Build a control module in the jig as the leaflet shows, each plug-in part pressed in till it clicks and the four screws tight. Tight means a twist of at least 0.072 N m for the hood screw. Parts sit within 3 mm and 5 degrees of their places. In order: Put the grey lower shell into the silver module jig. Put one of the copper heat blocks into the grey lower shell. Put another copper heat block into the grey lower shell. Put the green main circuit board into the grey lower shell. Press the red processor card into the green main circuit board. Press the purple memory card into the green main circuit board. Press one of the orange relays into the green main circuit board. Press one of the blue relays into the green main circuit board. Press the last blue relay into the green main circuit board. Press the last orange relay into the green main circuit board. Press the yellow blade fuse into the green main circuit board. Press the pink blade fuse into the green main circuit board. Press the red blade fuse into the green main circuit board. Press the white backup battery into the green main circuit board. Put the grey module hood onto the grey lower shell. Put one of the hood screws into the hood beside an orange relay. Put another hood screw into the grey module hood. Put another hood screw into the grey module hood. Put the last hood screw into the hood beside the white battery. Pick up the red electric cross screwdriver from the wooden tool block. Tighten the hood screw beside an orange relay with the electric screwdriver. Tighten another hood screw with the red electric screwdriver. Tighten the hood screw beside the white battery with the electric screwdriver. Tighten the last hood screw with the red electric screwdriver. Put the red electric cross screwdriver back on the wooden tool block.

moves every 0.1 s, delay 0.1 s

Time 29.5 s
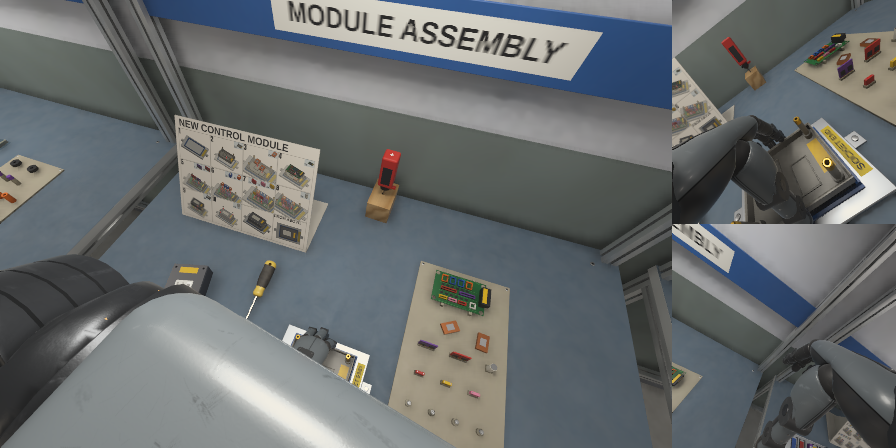C557 R644555271501600501547499588096t517487622i529606623m506607625r482607621e596507168 L493679276505600496466498406094t517511623i528401625m506401625r483401621e405593227 E529556

L500502500500499501500i501508502m499506501r499503501
L500505500500499502500t500482504i501509502r499503500e502505502
L501507500i501509502m499506500r499503500
L500507500i501509502m499506500r499503500
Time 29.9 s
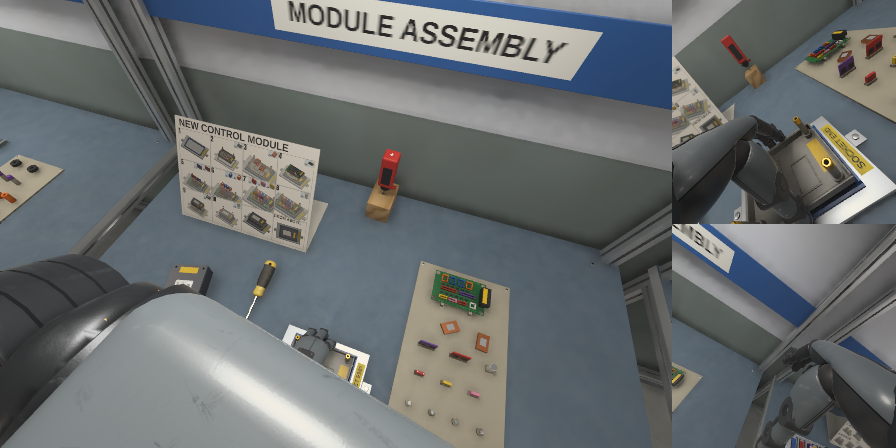C557 R644555271501600501547499588096t517487622i529606623m506607625r482607621e596507168 L493680276503600496466498406094t517511623i528400625m506400625r483400622e406593227 E529556

L500505500i501509502m499506500r500504501
Li501509502m499506500r500504501
L500502500500500501500i501508502r499504501
Li501508502r499503500
